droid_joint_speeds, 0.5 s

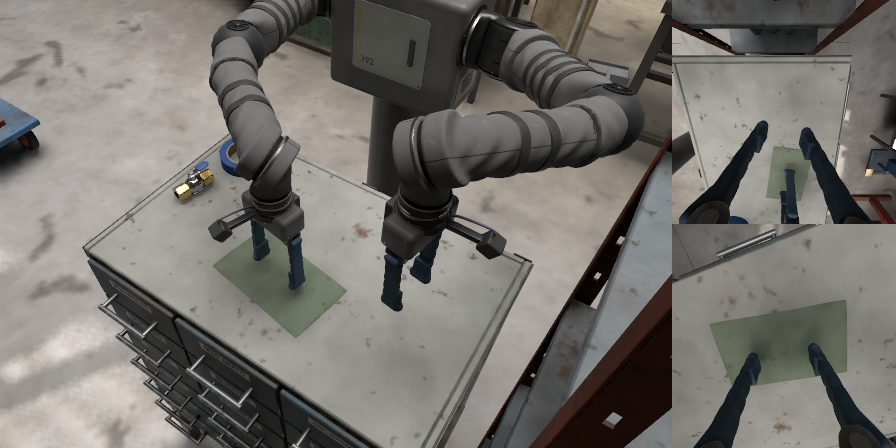R joints 96 -8 -91 45 -122 114 25, 619 88 36, 0 -1 -100, -16 -99 1, 75. L joints 109 42 -94 72 -126 130 64, 611 324 155, 0 0 -100, 98 -17 0, 50. Camera 1036 476 778, -56 -36 -75, -55 83 1

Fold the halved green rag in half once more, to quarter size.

[-0.03, -0.01, -0.01, -0.02, 0.00, -0.04, 0.01, 0.39, 0.00, 0.00, 0.00, 0.00, 0.00, 0.00, 0.00, 0.60]
